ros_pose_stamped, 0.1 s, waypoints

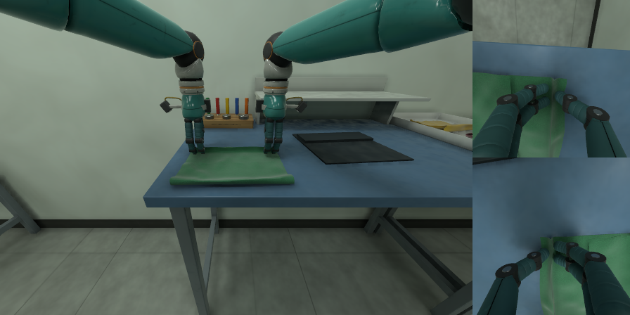R 620 -97 867, -1 0 -100, -100 -1 1, 6, tips 0 -12 145, 12 12 146, -12 11 146. L 617 108 868, -1 0 -100, 100 0 -1, 8, tips 0 14 145, 12 -12 147, -12 -9 147. Base. Head 0 29. Camera 199 0 1061, 88 0 -48, 0 -100 0
right_pose: {position: {x: 0.6204, y: -0.0970, z: 0.8670}, orientation: {x: 0.710, y: -0.705, z: -0.004, w: 0.005}}
right_gripper: {position: 0.0059}
right_thumb: {thumb_x: 0.0000, thumb_y: -0.0117, thumb_z: 0.1455}
right_index: {index_x: 0.0115, index_y: 0.0117, index_z: 0.1461}
right_middle: {middle_x: -0.0115, middle_y: 0.0110, middle_z: 0.1464}
left_pose: {position: {x: 0.6169, y: 0.1083, z: 0.8676}, orientation: {x: -0.705, y: -0.709, z: 0.005, w: 0.004}}
left_gripper: {position: 0.0076}
left_thumb: {thumb_x: 0.0000, thumb_y: 0.0141, thumb_z: 0.1453}
left_index: {index_x: 0.0115, index_y: -0.0119, index_z: 0.1467}
left_middle: {middle_x: -0.0115, middle_y: -0.0092, middle_z: 0.1466}
base: {forward: 0.0000, left: 0.0000, turn_left: 0.000}
head: {pan: 0.000, tilt: 0.498}

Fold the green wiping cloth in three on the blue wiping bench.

right_pose: {position: {x: 0.6197, y: -0.0971, z: 0.8640}, orientation: {x: 0.710, y: -0.704, z: -0.003, w: 0.001}}
right_gripper: {position: 0.0000}
right_thumb: {thumb_x: 0.0000, thumb_y: -0.0040, thumb_z: 0.1457}
right_index: {index_x: 0.0115, index_y: 0.0077, index_z: 0.1461}
right_middle: {middle_x: -0.0115, middle_y: 0.0044, middle_z: 0.1465}
left_pose: {position: {x: 0.6165, y: 0.1084, z: 0.8676}, orientation: {x: -0.706, y: -0.709, z: 0.000, w: 0.001}}
left_gripper: {position: 0.0000}
left_thumb: {thumb_x: 0.0000, thumb_y: 0.0067, thumb_z: 0.1453}
left_index: {index_x: 0.0115, index_y: -0.0041, index_z: 0.1467}
left_middle: {middle_x: -0.0115, middle_y: -0.0011, middle_z: 0.1468}
base: {forward: 0.0001, left: -0.0001, turn_left: 0.000}
head: {pan: 0.000, tilt: 0.489}
